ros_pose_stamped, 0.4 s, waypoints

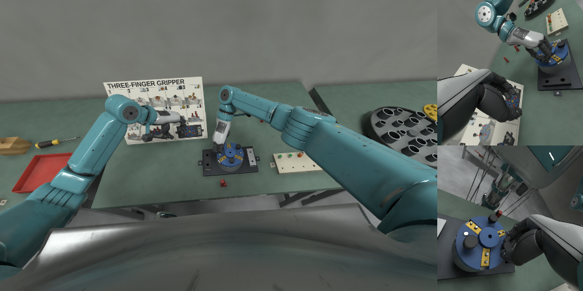R 429 -43 100, 1 0 -100, -86 51 -1, 15, tips 15 32 123, 23 62 124, 6 61 124. L 466 140 171, 0 0 -100, -64 76 0, 30, tips 15 -24 124, 24 -70 125, 6 -69 125. Base. Camera 96 -4 651, 53 -4 -85, -8 -100 0
right_pose: {position: {x: 0.4285, y: -0.0427, z: 0.0996}, orientation: {x: -0.497, y: 0.868, z: -0.003, w: 0.002}}
right_gripper: {position: 0.0147}
right_thumb: {thumb_x: 0.0152, thumb_y: 0.0319, thumb_z: 0.1234}
right_index: {index_x: 0.0231, index_y: 0.0621, index_z: 0.1240}
right_middle: {middle_x: 0.0061, middle_y: 0.0611, middle_z: 0.1238}
left_pose: {position: {x: 0.4661, y: 0.1397, z: 0.1711}, orientation: {x: -0.343, y: 0.939, z: -0.002, w: 0.000}}
left_gripper: {position: 0.0303}
left_thumb: {thumb_x: 0.0153, thumb_y: -0.0241, thumb_z: 0.1244}
left_index: {index_x: 0.0239, index_y: -0.0695, index_z: 0.1253}
left_middle: {middle_x: 0.0064, middle_y: -0.0692, middle_z: 0.1250}
base: {forward: 0.0000, left: 0.0000, turn_left: 0.000}

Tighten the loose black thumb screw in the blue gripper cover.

right_pose: {position: {x: 0.4276, y: -0.0433, z: 0.1007}, orientation: {x: -0.059, y: 0.998, z: -0.004, w: 0.001}}
right_gripper: {position: 0.0000}
right_thumb: {thumb_x: 0.0179, thumb_y: 0.0529, thumb_z: 0.1160}
right_index: {index_x: 0.0224, index_y: 0.0522, index_z: 0.1211}
right_middle: {middle_x: 0.0060, middle_y: 0.0512, middle_z: 0.1197}
left_pose: {position: {x: 0.4659, y: 0.1389, z: 0.1714}, orientation: {x: -0.343, y: 0.939, z: -0.002, w: 0.001}}
left_thumb: {thumb_x: 0.0153, thumb_y: -0.0238, thumb_z: 0.1244}
left_index: {index_x: 0.0239, index_y: -0.0698, index_z: 0.1253}
left_middle: {middle_x: 0.0064, middle_y: -0.0697, middle_z: 0.1252}
